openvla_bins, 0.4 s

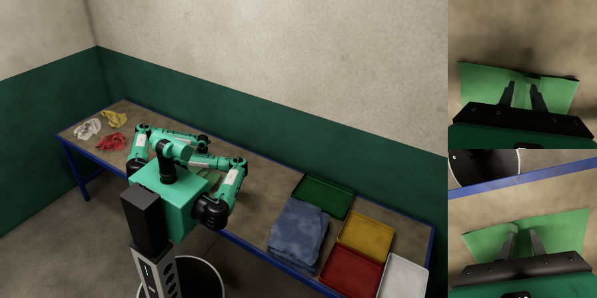R -264 219 1976, -1 78 63, -82 -37 44, 34. L -140 112 2112, -1 77 63, 82 37 -44, 34. Base. Camera 1470, 0 -78 -63

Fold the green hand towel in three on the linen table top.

125 126 129 127 129 127 78 125 126 129 127 129 127 79 128 128 128
